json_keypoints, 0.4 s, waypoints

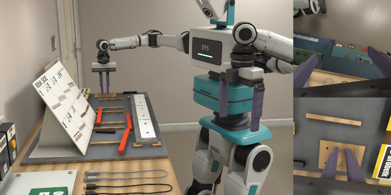R 395 -574 43, 0 0 -100, 93 -36 0, 19. L 310 399 180, 0 0 -100, 0 100 0, 128. Base. Camera 972 1128 531, -42 -86 -28, -90 44 -1
{"right": {"points": [395.0, -574.6, 162.7, 376.8, -567.3, 42.7, 413.3, -581.5, 42.7]}, "left": {"points": [309.8, 399.4, 300.4, 309.7, 473.4, 180.4, 309.8, 325.4, 180.4]}, "base": [0.0, 0.0, 0.000]}

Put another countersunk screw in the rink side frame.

{"right": {"points": [394.4, -574.7, 154.4, 378.9, -568.3, 34.4, 410.7, -580.7, 34.4]}, "left": {"points": [309.6, 399.6, 300.4, 309.6, 473.6, 180.3, 309.7, 325.6, 180.4]}, "base": [0.0, 0.1, 0.000]}
